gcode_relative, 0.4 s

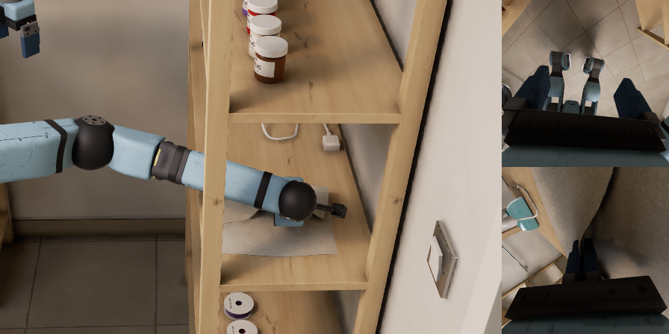R 728 -608 927, 54 54 -64, -46 -45 -77, 2. L 545 -5 1132, 0 0 -100, 0 -100 0, 94. Camera -374 -1369 2002, 64 49 -60, 64 -76 6

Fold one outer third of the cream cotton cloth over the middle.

T1 G91 G1 X2.2 Y2.2 Z3.2 A-0.7 B0.5 C0.0 S0.6
T2 G91 G1 X0.0 Y0.1 Z0.0
